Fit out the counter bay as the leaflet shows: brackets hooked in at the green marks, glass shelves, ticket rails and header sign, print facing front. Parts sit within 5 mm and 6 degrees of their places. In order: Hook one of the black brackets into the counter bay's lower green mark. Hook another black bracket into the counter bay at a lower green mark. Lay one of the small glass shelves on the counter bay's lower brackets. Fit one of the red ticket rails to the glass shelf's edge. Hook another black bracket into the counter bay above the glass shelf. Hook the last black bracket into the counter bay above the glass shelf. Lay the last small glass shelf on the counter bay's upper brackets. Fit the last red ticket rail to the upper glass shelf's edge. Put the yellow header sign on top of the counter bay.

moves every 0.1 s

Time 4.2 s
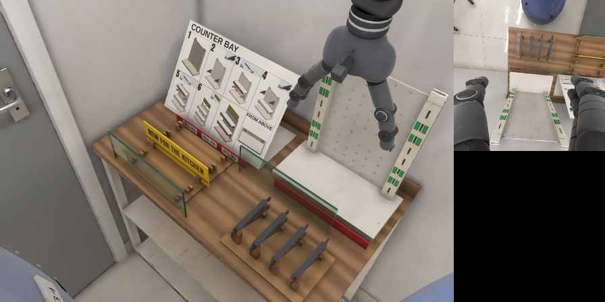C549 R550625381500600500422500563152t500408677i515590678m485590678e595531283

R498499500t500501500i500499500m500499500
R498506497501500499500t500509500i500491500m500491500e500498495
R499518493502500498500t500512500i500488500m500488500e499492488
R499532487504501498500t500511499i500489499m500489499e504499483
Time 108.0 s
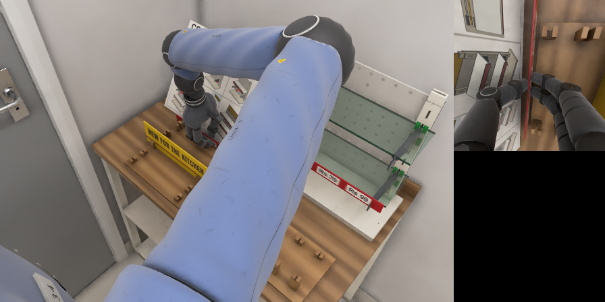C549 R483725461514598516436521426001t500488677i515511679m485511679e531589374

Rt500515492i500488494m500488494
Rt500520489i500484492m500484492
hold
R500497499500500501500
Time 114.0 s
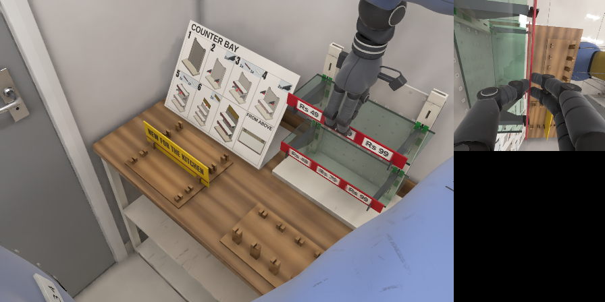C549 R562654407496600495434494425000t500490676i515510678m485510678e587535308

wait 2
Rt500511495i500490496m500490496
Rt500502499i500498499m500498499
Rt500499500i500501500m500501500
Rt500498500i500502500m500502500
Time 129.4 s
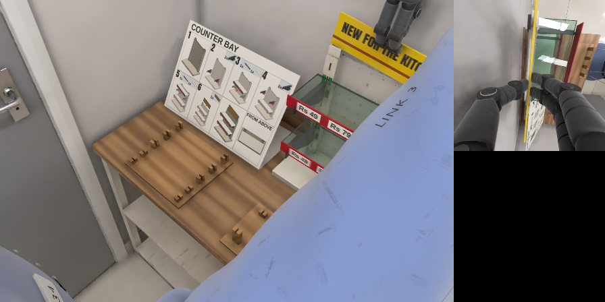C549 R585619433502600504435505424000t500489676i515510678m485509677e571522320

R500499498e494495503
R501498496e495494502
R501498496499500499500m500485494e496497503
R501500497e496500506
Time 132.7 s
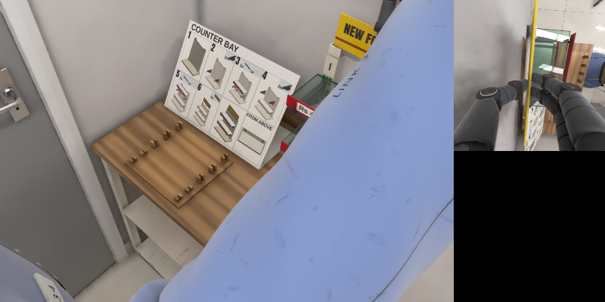C549 R586617432510599497436504423000t500489676i515510678m485510678e562515325

hold
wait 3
R499498499
R499498498
hold
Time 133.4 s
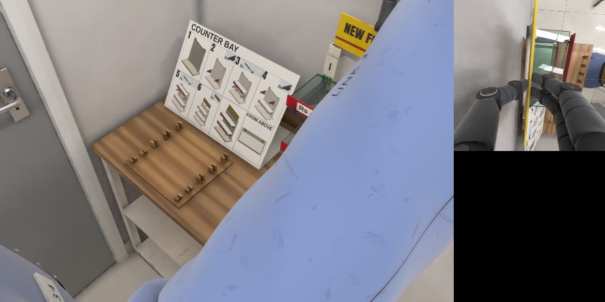C549 R586617431510599497436504423000t500489676i515510678m485510678e562515324

hold
Ri500484493m500483492
hold
R498499500
R497501501499500499500
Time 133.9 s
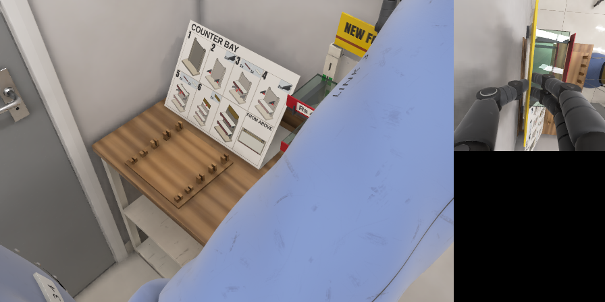C549 R586617431510599497436504423000t500489676i515510678m485510678e562515324

R497502501
R497502501499500498500
R497501501499500498500
R496502501498500498500
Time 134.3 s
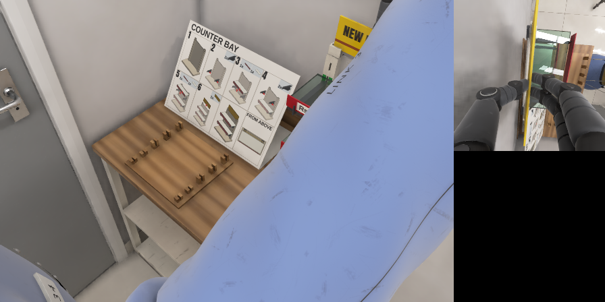C549 R585619432512599496436505423000t500489676i515510678m485510678e560516326

R497502501
R497503501499500499500
R498503501
R498503501
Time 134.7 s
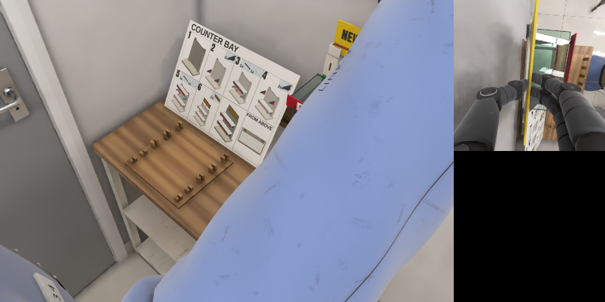C549 R585620432513599494436504423000t500489676i515510678m485510678e559517328

R499503500
R498504499
R498504499
R498503499
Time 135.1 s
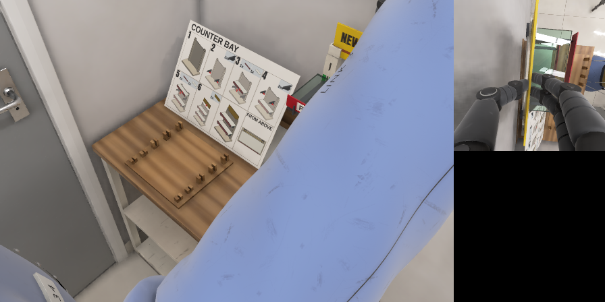C549 R585623432513599494436504423000t500489676i515510678m485510678e560518328

R498502499
hold
R498502500
hold
R498499500
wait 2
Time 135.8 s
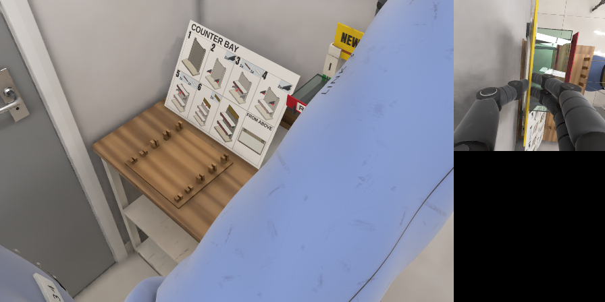C549 R585623432513599494436504423000t500489676i515510678m485509678e560518328

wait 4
R498499500
R499499501
R499499502
hold
hold
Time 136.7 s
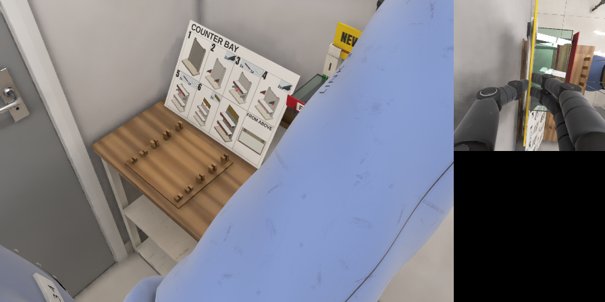C549 R585623433513599494436504423000t500489676i515510678m485510678e560518329

hold
Rt500513494i500490496m500489495
Rt500503499i500498499m500497499
Rt500499500i500501500m500501500
Rt500498500i500502500m500502500
Rt500497500i500503500m500503500
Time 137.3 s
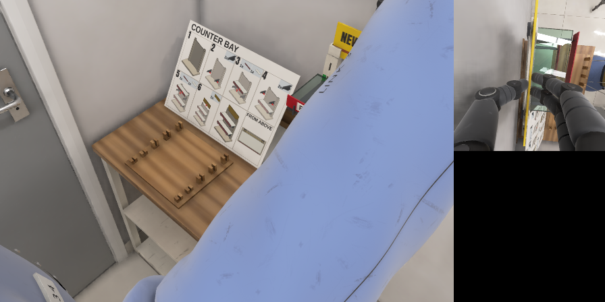C549 R585623433513599494436504423003t500487676i515513678m485512678e560518329

Rt500495500i500506500m500505500
Rt500491500i500508500m500508500
Rt500493500i500506500
Rt500496500
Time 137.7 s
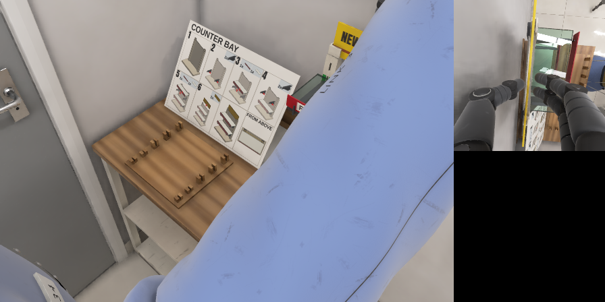C549 R585623433513599494436504423018t500479676i515520678m485519678e560518329

hold
R498495499
R499485499
R498477496
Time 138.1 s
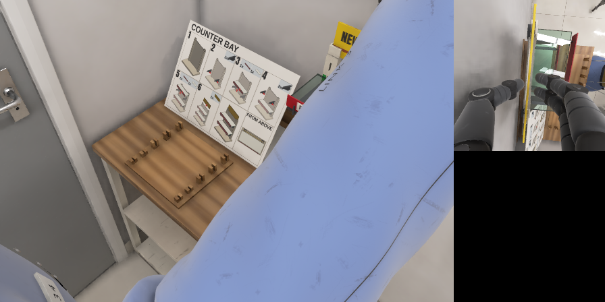C549 R586619433513599494436504423019t500479676i515520678m485520678e559517329

R491477490502500500500
R482482482504500500500
R473485472506501500500
R467486465507501501500
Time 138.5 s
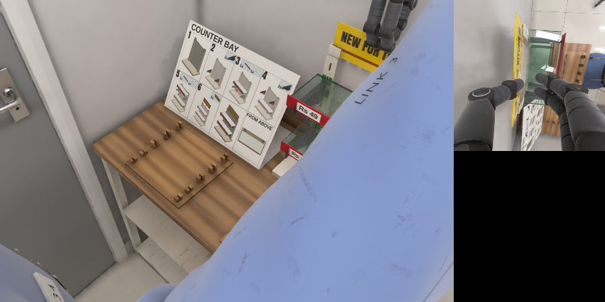C549 R579613426514599499436508424019t500478676i515520678m485520678e564511316

R465487463508500501500e525489448
R466489465507500501500e521492452
R470490471506500502500e517496461
R476492477504500502500
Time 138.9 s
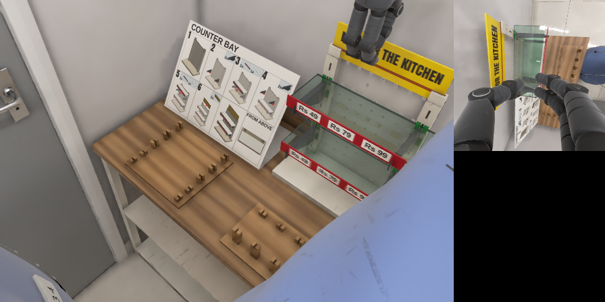C549 R565608410513599511436517425019t500478676i515520678m485520678e573506296

R484493484503500501500
R489495490
hold
R497498499500500501500
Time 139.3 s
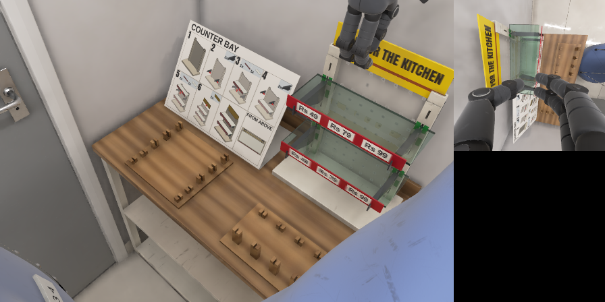C549 R562607406512598513435518426019t500478676i515520678m485520678e576505290

hold
hold
hold
hold
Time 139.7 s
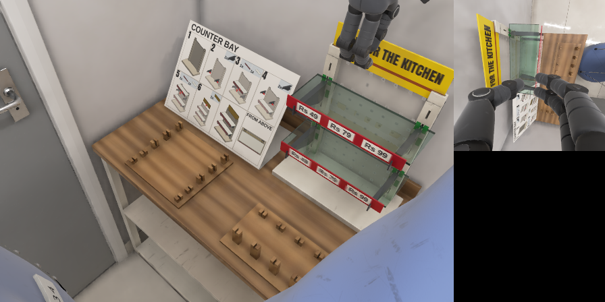C549 R562607406512598513435518426019t500478676i515520678m485520678e576505289

hold
hold
hold
hold
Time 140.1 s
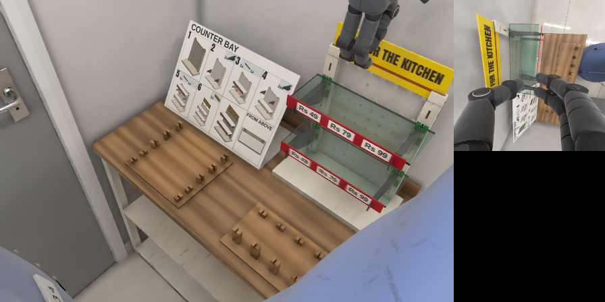C549 R562607406512598513435518426019t500478676i515520678m485520678e576505289

hold
hold
hold
hold
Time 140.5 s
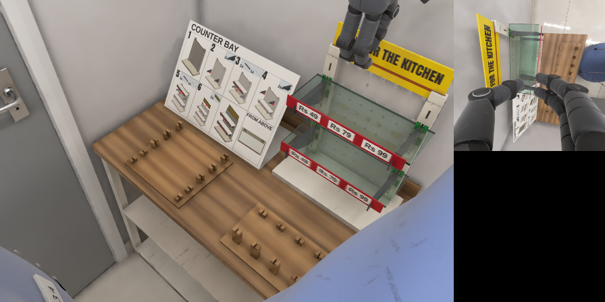C549 R562607406512598513435518426019t500478676i515520678m485520678e576505289

done
